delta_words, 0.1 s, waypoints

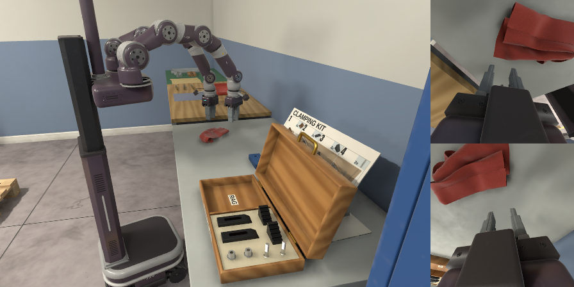R 89 472 1387, -1 100 -1, 65 1 76, 35. L -34 497 1501, 0 100 0, -56 0 -83, 35. Base. Camera 572, -1 40 91, 100 1 0

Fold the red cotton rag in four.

R right 3 down 2 away 14 ccw 4 L right 16 down 7 near 10 cw 3 tipright 1 B500500500
